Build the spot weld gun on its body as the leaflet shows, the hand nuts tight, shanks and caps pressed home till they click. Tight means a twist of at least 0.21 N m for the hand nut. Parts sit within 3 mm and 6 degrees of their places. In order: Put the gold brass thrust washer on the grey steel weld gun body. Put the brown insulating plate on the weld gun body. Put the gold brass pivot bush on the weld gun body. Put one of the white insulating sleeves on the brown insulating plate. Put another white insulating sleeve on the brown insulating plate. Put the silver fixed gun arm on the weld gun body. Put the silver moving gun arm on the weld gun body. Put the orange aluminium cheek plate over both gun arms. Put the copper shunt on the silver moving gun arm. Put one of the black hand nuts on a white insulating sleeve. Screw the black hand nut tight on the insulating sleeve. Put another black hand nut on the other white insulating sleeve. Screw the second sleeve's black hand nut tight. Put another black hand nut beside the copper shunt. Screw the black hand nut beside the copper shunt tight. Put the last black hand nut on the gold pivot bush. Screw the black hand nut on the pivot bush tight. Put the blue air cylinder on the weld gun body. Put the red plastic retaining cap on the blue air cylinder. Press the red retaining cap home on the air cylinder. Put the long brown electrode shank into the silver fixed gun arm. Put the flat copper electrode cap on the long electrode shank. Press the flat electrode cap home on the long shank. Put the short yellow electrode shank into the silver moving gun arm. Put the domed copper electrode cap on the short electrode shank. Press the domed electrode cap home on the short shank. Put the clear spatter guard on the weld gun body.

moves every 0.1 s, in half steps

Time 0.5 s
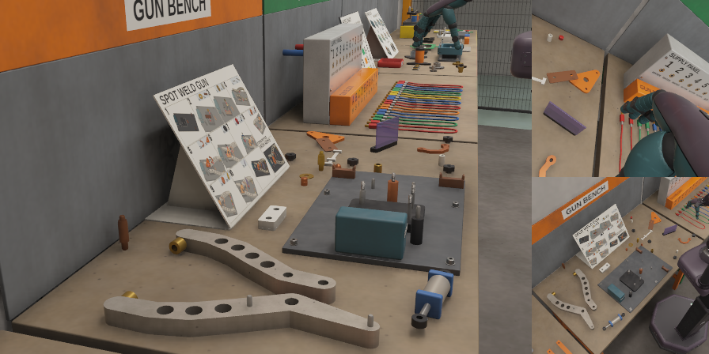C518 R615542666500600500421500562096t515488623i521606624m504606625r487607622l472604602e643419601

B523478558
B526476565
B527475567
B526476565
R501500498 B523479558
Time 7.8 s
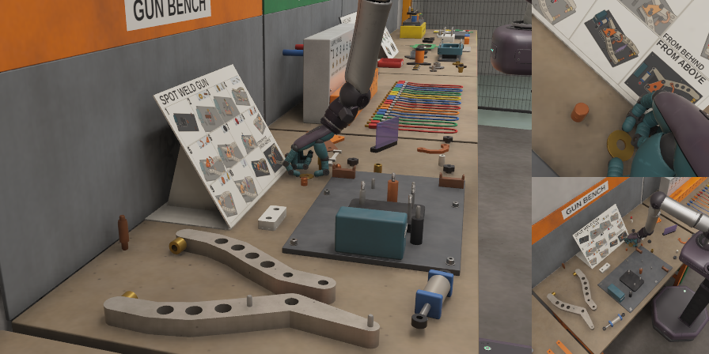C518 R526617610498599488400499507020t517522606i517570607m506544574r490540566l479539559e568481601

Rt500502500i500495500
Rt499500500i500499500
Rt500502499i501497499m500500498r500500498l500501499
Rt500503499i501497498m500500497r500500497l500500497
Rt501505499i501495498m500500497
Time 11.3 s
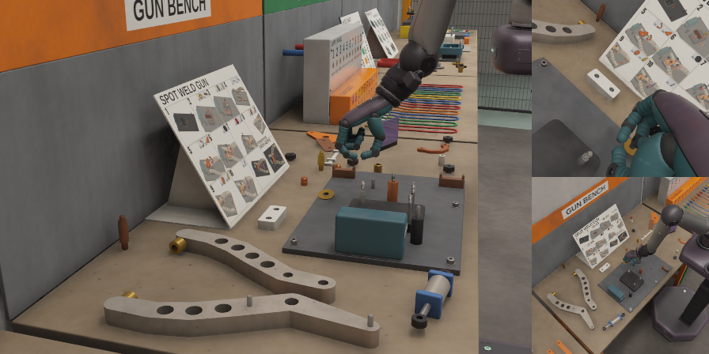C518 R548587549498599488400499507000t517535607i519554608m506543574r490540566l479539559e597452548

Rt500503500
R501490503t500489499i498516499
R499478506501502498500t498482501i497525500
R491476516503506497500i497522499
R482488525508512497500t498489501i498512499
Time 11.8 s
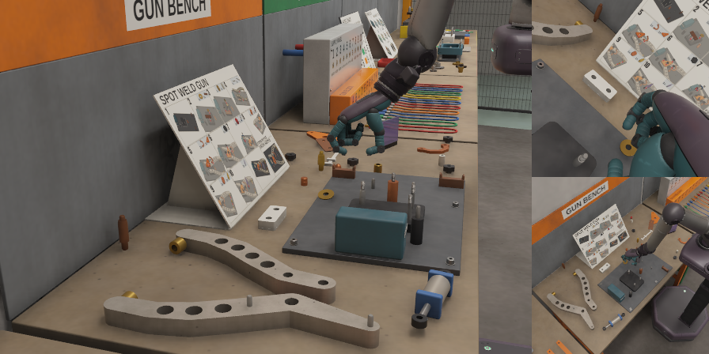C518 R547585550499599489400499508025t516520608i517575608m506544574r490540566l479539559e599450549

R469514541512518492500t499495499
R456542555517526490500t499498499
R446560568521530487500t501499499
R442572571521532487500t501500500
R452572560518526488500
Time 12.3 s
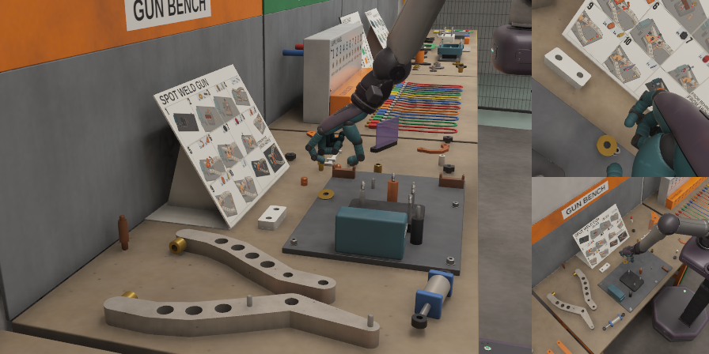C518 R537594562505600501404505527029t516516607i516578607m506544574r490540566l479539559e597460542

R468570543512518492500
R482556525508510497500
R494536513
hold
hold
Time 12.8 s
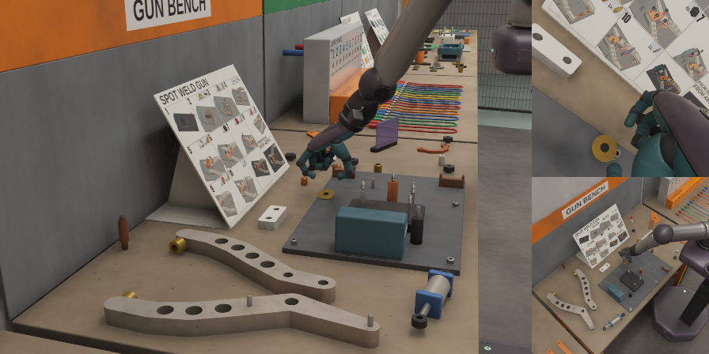C518 R534603566508600505406506533029t516516607i516578607m506544574r490540566l479539559e595473536

hold
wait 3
R504496502
hold
hold
hold
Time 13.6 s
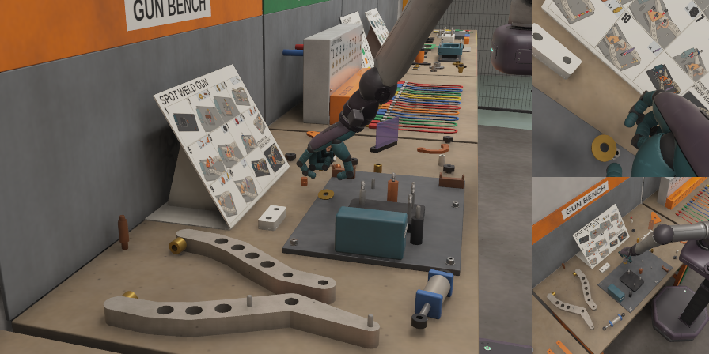C518 R534603566508600505406506533029t516516607i516578607m506544574r490540566l479539559e595473536

R502506501504494502500
R502514501510488502500
R502522501514484504500
R502524501514484504500
R502526501509488504500
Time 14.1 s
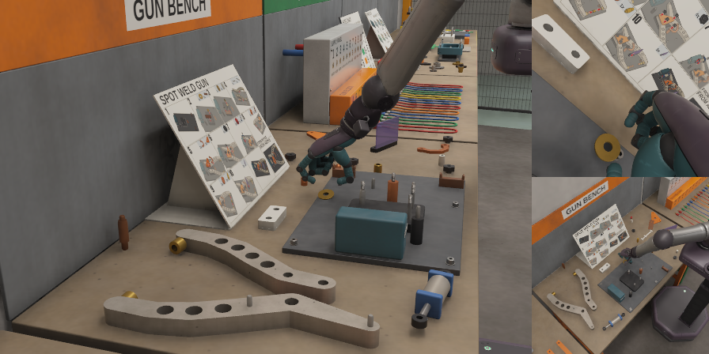C518 R534607566506599512403502525029t516516607i516578607m506544574r490540566l479539559e597478532

R501526503
R503532503
R503534503
R504528502
hold
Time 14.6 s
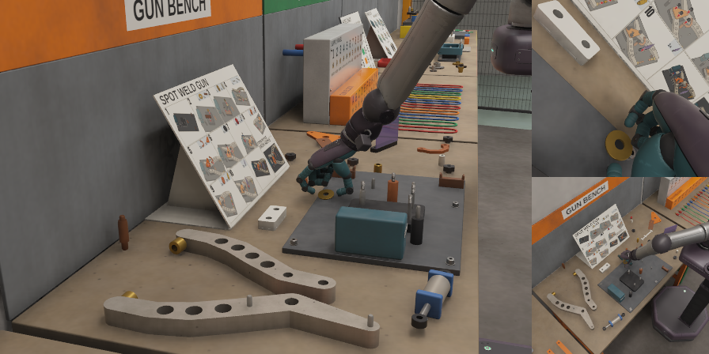C518 R534613567505599514403501523029t516516607i516578607m506544574r490540566l479539559e596485531

hold
hold
R502498501
hold
Rt501506499i501495500
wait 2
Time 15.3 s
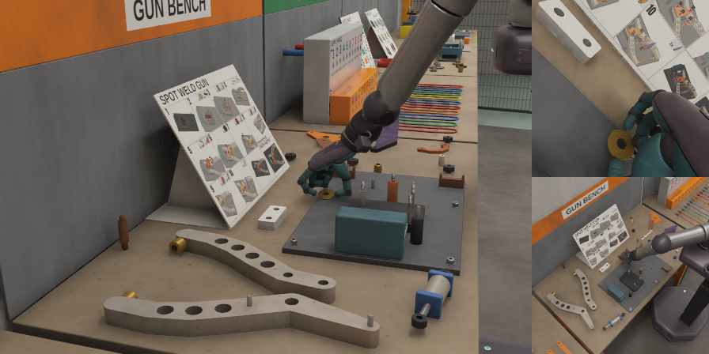C518 R534613567505599514403501523022t517521606i517574607m506544574r490540566l479539559e596486531

Rt500502500i500495500
Ri500495500
Rt500501500
Rt500496500i501495500
Rt500501500i500499500r500500499
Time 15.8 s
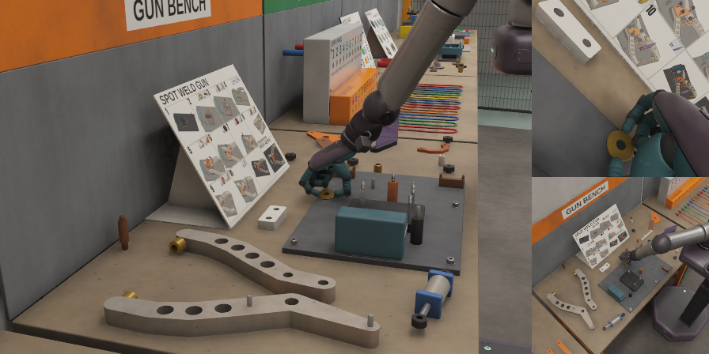C518 R534613567504599514403501523019t517522606i517569607m506544574r490540566l479539559e596486531

Rt500504499i500498499m500500497r500500497l500501498
Rt500505499i500499499l501500497
Rt500504499i500496499m500500497r500500497l501501497
Ri501495499m500500497r500500497l501501498
Rm500500497r500500497l500500498
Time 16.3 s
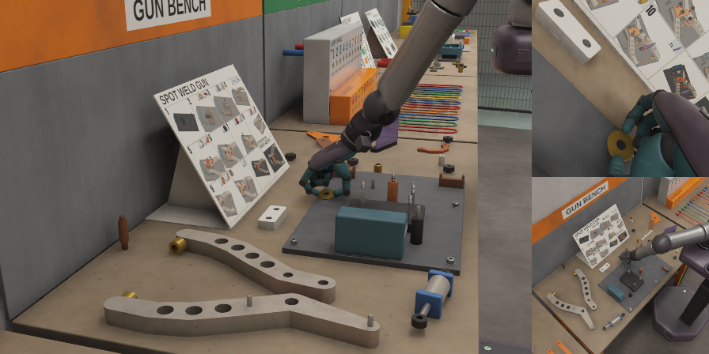C518 R534613567504599514403501523017t517524606i517568608m506544570r490540562l479540556e596486531

Rm500500497r500500497l500500498
Ri500496499m500500497r500500497l500500498
hold
Rm500500497r500501498l500501498
hold
R503492503
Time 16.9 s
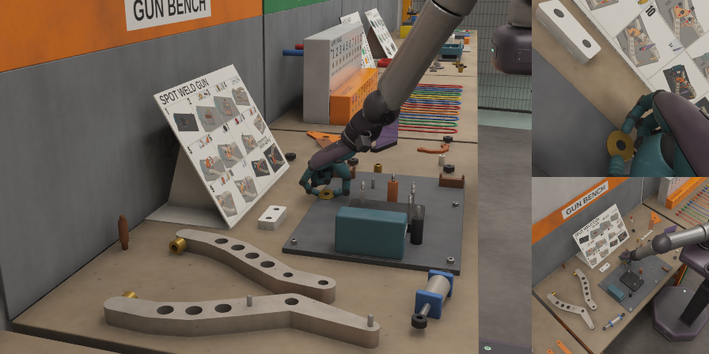C518 R534613567504599514403501523016t517525606i517568608m506544565r490541558l479541553e596485531

R503482503m500501499r499502499
R504462502
R505442498i501496498m500501500
R514430484493494501500t500500499i501497499m500500502r500500501l500500501
R525428467488488503500m500499503r500500502
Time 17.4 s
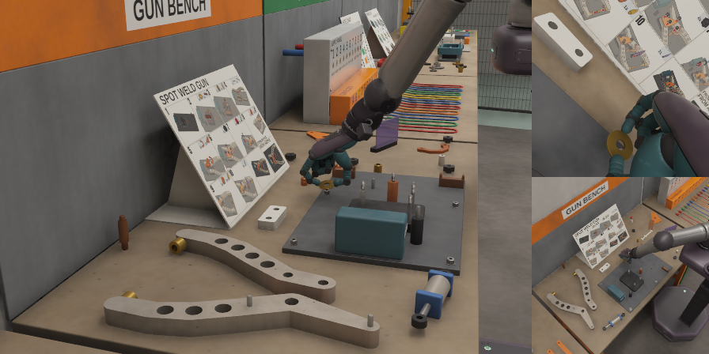C518 R534606566504599513403501523017t517525606i517568608m506545564r490542557l478541552e597478532

R540428448479480504500r500499502l501499502
R553430429472474505500
R560430419468472508500e496398575
R561434416466472507500e498414569
R555452426471474507500
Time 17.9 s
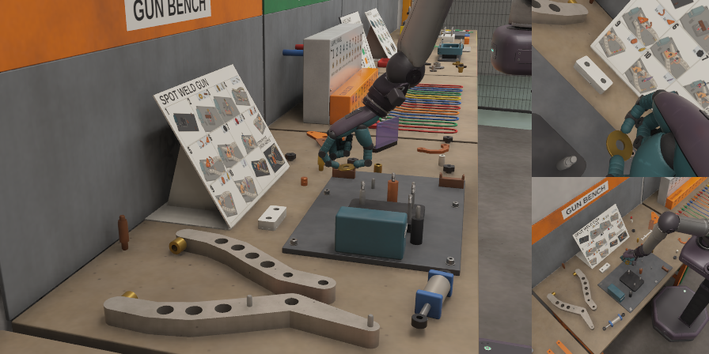C518 R544592552500600496400500507016t517524606i518568608m506544567r490541560l479540554e597457544

R543476442476480505500t500501500i500497498m500500501
R530506463483486503500i500496498m501500500
R518528479t500502500m500500499r500501499l500501499
R510530491t500501500i500497499
R506518496496498500500m500501500r500501500
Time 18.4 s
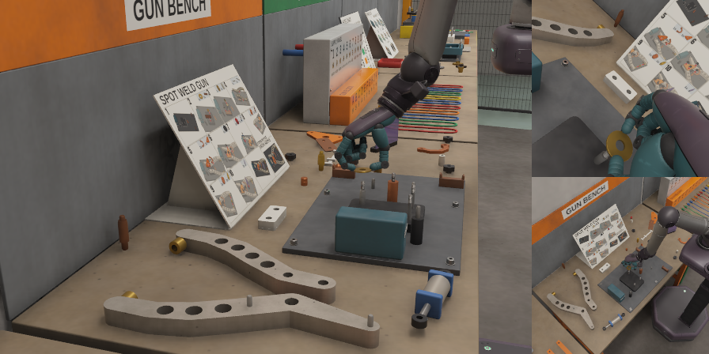C518 R549592544498599485400498497016t517524607i517567608m506544566r490542559l479541553e594456549

Rm500500501r500500501l500500501
R502500501
R502498501500500500500
R502498501
hold
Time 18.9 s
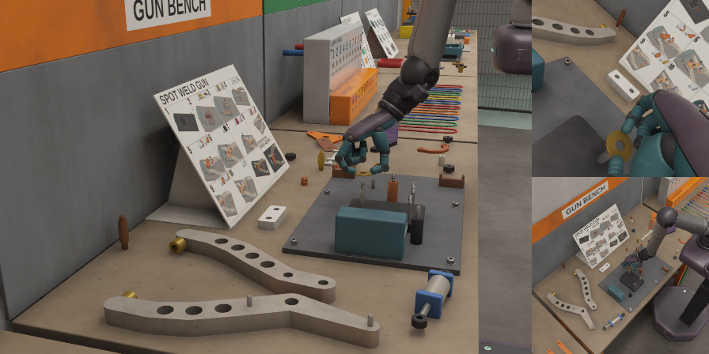C518 R549593543498599484400498497016t517524607i517567608m506544567r490542560l478541554e592457549

R502500501502500501500
R504510502507500503500
R504518502513500506500
R504516500
R504512500
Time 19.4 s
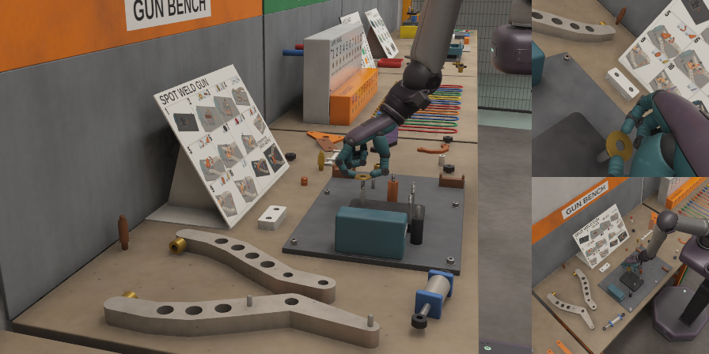C518 R549596544497599489400496497016t517524607i517567608m506544567r490542560l478541554e595460544

hold
R501504503502500501500
R501508503
R502514501
R504522502
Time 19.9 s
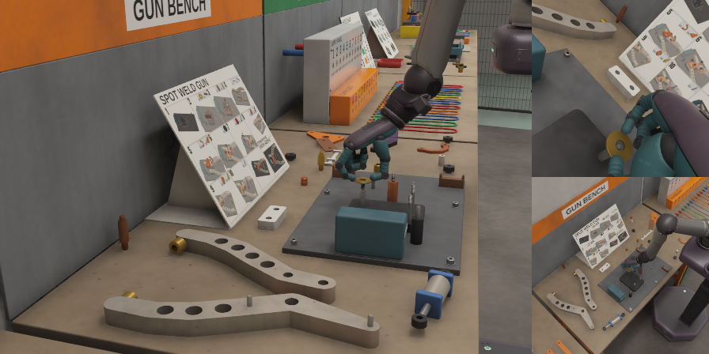C518 R549598544496599490400496497016t517524607i517567608m506544567r490542560l478541554e595462542

R504526502
R504528502
R502528501
R502528501
R502528501
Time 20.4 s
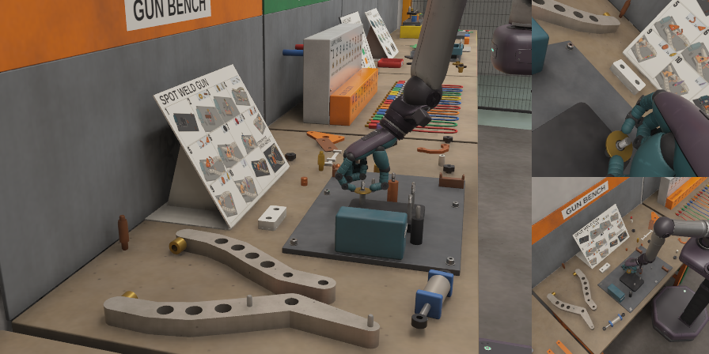C518 R549603544496599490400496497016t517524607i517567608m506544567r490542560l478541554e593468541

R504528502
R504528502
R502526501
R502520501
R502512501
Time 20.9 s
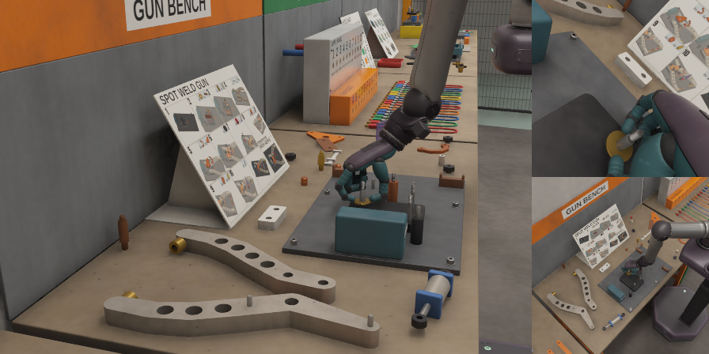C518 R549609544496599490400496497016t517524607i517567608m506544567r490542560l478541554e591473540

hold
hold
hold
Ri500499500
Rt500500501i500499500
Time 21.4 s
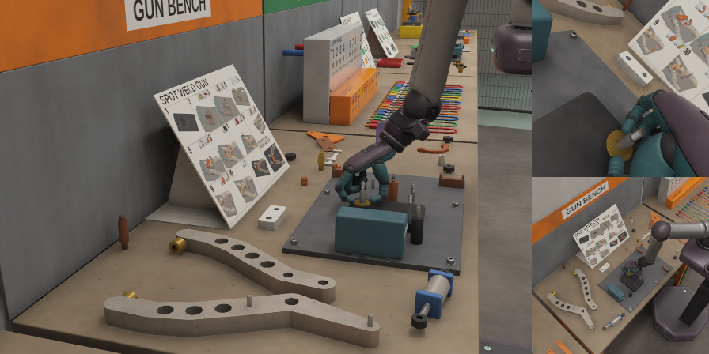C518 R549609544496599490400496497016t517524607i517568608m506544567r490542560l478541554e591474540

Rt500498500i500502500
Rt500495501i500504499
Rt498491501i499510499m500500502r500499502l500500501
Rt498491501i499508500m500499504r500498503l501499503
R504502502t497491500m500500507r500498503l501498503
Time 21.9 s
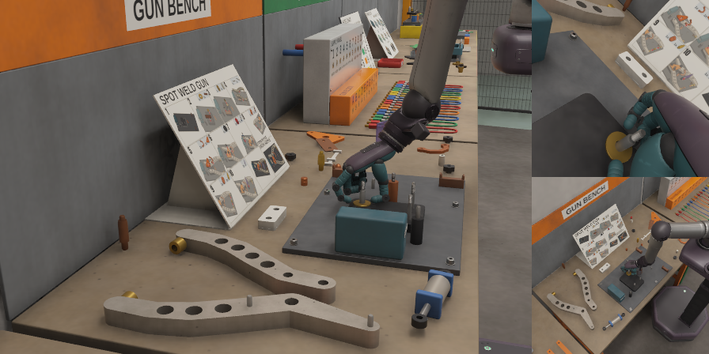C518 R549609544496599490400496497024t516520607i517574607m506544568r490541561l478541555e591474540

Rt498493500m500500507r500499503l501499503
Rt500494500l500500502
Rm500501503r500500502l500500502
Rm500501500
Rm500500499
R507502503t502495499m500500498
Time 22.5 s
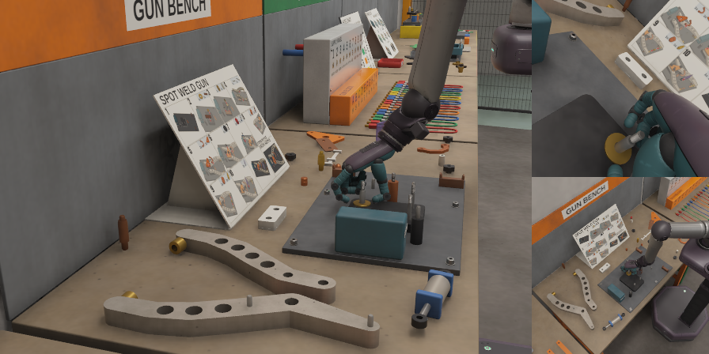C518 R549609544496599490400496497030t515515607i516577608m506544576r490540565l479539559e591473541

R505496502
R505478502
R504452500t501498499
R504430502t500502499
R504422502t500504499
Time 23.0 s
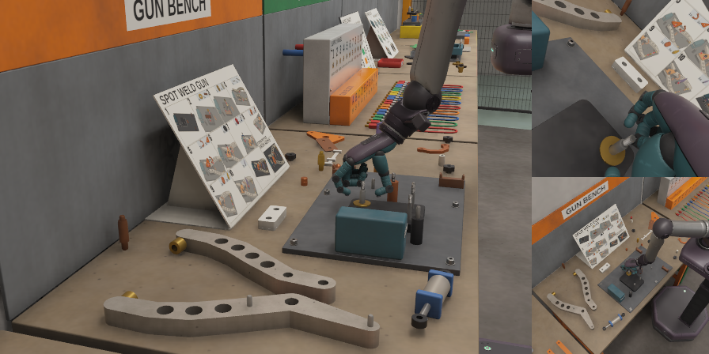C518 R549603544496599490400496497033t516513608i516577608m506544574r490540565l479539559e592468542

R504436502e526440511
R502458501e520464504
Re512484499
hold
hold
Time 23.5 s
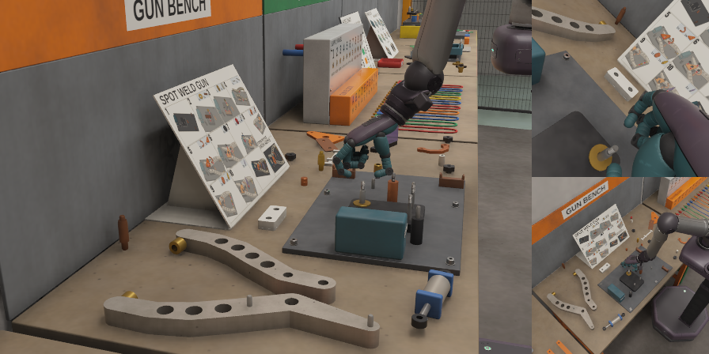C518 R549595544496599490400496497029t516516607i516577608m506544574r490540565l479539559e596460543

hold
R503480508t500499500i500501500
R503464519
R502462545503498499500
R501474572
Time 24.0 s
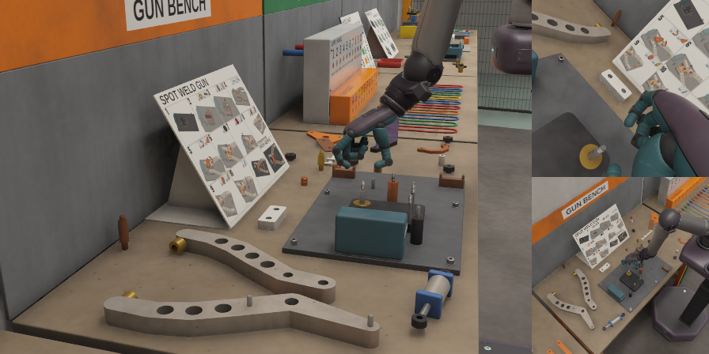C518 R549591547496600491400496496031t516515607i516578608m506544574r490540565l479539559e596456546

R500490605505496498500
R498502628505494498500
R501508642506494496500e440506596
R500512649506494496500e442510601
R502512649506494496500e448514604
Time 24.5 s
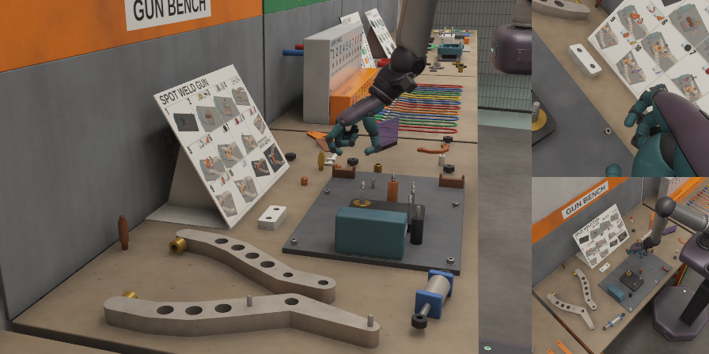C518 R548592573498600495400498492031t516515607i516578608m506544574r490540565l479539559e586455562

R501512651506494496500e453514606
R501512651506494496500
R501512651508494497500
R501512651507494499500
R501512651507494499500
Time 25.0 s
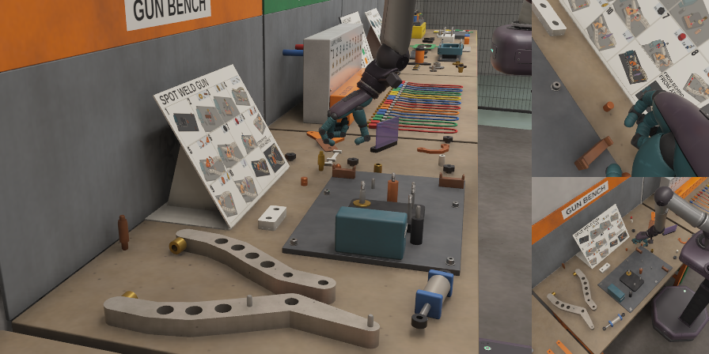C518 R548594604501600500401501488031t516515607i516578608m506544574r490540565l479539559e578458584

R501510651506494496500e484520606
R501512651506494496500
R501512651508494497500
R501512651508494497500
R501512651508494497500
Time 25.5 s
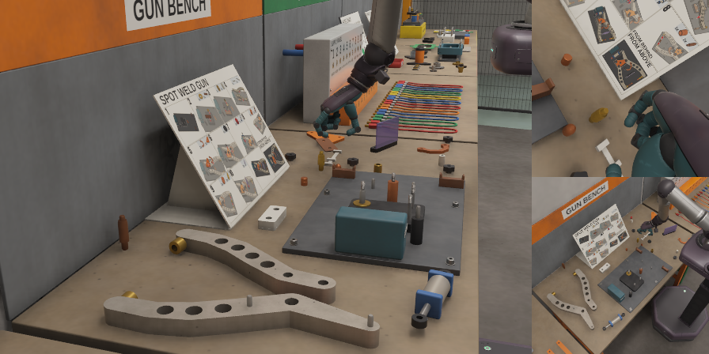C518 R547597631503600504401503484031t516515607i516578608m506544574r490540565l479539559e575462605

R501510651508494497500e503534591
R501512651508494497500e505536583
R502512649e505544579
R501516636505496498500
R503520617505496498500
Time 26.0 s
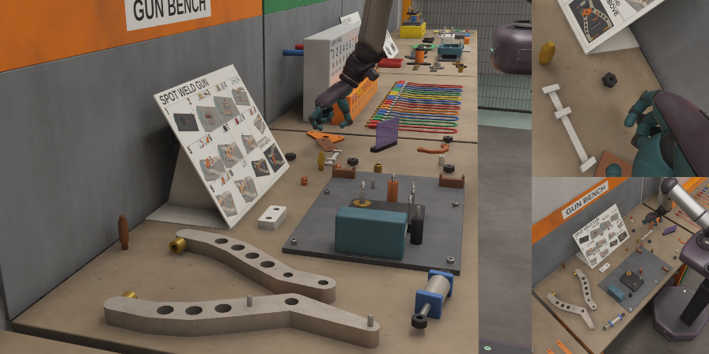C518 R547599661504600508402506481031t516515607i516578608m506544574r490540565l479539559e576470622

R502534584505496498500
R503542554
R501536527
hold
hold
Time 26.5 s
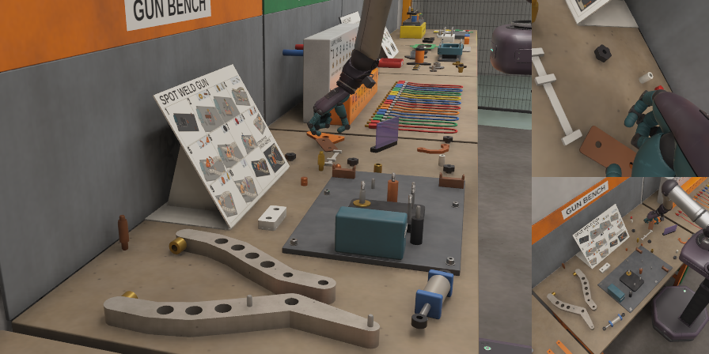C518 R547606672505599511402507479031t516515607i516578608m506544574r490540565l479539559e576478629

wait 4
R501500498
hold
hold
R501514498501500507500
R503526499503502512500
R504534500
